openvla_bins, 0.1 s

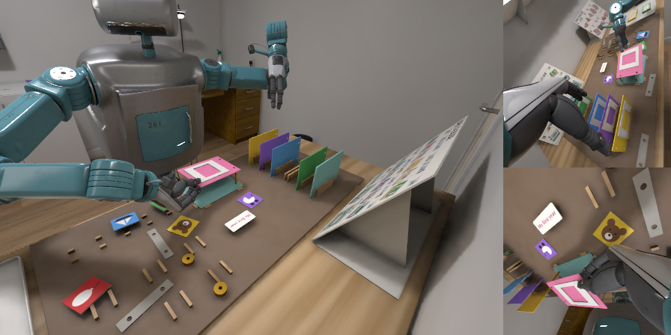R -145 42 598, 50 -40 77, -7 87 49, 0, tips 16 42 124, 21 54 125, 4 53 125. L 70 -229 770, -4 86 51, -9 -51 85, 96, tips 15 12 123, 21 -106 124, 4 -106 125. Base. Camera 1230, 4 -86 -52

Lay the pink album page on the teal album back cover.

128 130 128 128 134 128 0 128 128 128 128 128 128 128 128 128 128 128 128 128 128 128 255 128 128 128 128 128 128 128 128 128 128 128 128
